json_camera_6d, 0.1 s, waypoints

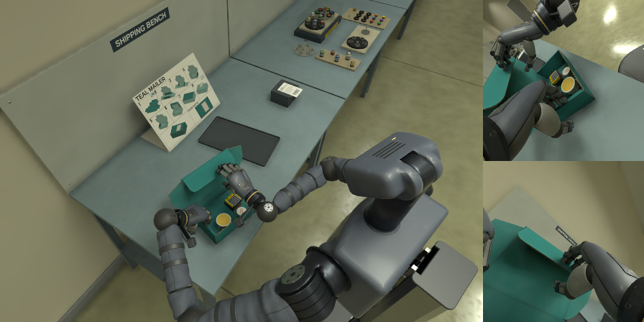R -72 64 1201, -58 -16 80, -35 -83 -43, 44, tips 15 20 124, 21 78 125, 4 81 125, -13 75 122, -27 76 109. L -153 244 1172, -4 57 82, -73 54 -41, 40, tips 14 -19 124, 21 -74 125, 4 -74 125, -13 -75 121, -27 -77 109. Base. Camera 1152, -1 -63 -77
{"right": {"position": [-0.072, 0.064, 1.201], "rotation": [-0.734, 0.528, -0.428, -0.350, -0.834, -0.427], "gripper": 0.044, "thumb": [0.015, 0.020, 0.124], "index": [0.021, 0.078, 0.125], "middle": [0.004, 0.081, 0.125], "ring": [-0.013, 0.075, 0.122], "little": [-0.027, 0.076, 0.109]}, "left": {"position": [-0.153, 0.244, 1.172], "rotation": [0.677, 0.621, -0.395, -0.735, 0.539, -0.411], "gripper": 0.040, "thumb": [0.014, -0.019, 0.124], "index": [0.021, -0.074, 0.125], "middle": [0.004, -0.074, 0.125], "ring": [-0.013, -0.075, 0.121], "little": [-0.027, -0.077, 0.109]}, "base": [0.000, 0.000, 0.000]}

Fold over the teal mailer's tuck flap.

{"right": {"position": [-0.062, 0.063, 1.183], "rotation": [-0.734, 0.528, -0.428, -0.358, -0.835, -0.418], "gripper": 0.036, "thumb": [0.015, 0.022, 0.125], "index": [0.021, 0.072, 0.125], "middle": [0.004, 0.075, 0.125], "ring": [-0.013, 0.071, 0.121], "little": [-0.027, 0.074, 0.109]}, "left": {"position": [-0.154, 0.250, 1.178], "rotation": [0.677, 0.619, -0.399, -0.734, 0.530, -0.424], "gripper": 0.042, "thumb": [0.015, -0.019, 0.124], "index": [0.021, -0.078, 0.126], "middle": [0.004, -0.074, 0.125], "ring": [-0.013, -0.075, 0.121], "little": [-0.028, -0.077, 0.109]}, "base": [0.000, 0.000, -0.001]}
